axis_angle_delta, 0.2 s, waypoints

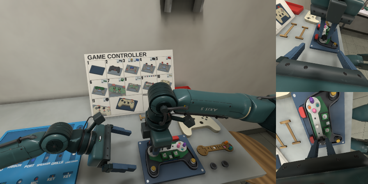R 347 -55 56, 0 0 -100, -98 -18 0, 24. L 337 29 63, 14 -85 -50, -99 -16 0, 110. Base. Head 0 36. Camera 117 0 447, 81 0 -58, 0 -100 0

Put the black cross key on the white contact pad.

right position: 0.1 0.1 -0.1; gripper: 2.1
base: 0.0 0.0 0.0
